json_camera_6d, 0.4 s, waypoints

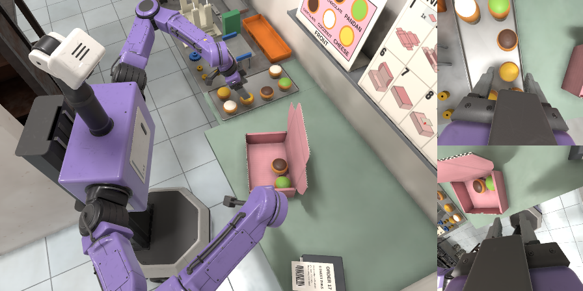R 129 163 871, 13 15 98, 7 98 -16, 40. L 101 -221 1213, 50 41 76, 9 85 -52, 67. Base. Camera 1018, -8 -52 -85
{"right": {"position": [0.129, 0.163, 0.871], "rotation": [0.989, -0.092, -0.119, 0.072, 0.984, -0.165], "gripper": 0.040}, "left": {"position": [0.101, -0.221, 1.213], "rotation": [0.860, -0.331, -0.388, 0.091, 0.849, -0.521], "gripper": 0.067}, "base": [0.000, 0.000, 0.000]}

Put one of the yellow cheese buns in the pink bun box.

{"right": {"position": [0.129, 0.163, 0.871], "rotation": [0.989, -0.093, -0.119, 0.072, 0.984, -0.165], "gripper": 0.040}, "left": {"position": [0.110, -0.207, 1.236], "rotation": [0.860, -0.332, -0.388, 0.093, 0.849, -0.520], "gripper": 0.067}, "base": [0.000, 0.000, 0.000]}
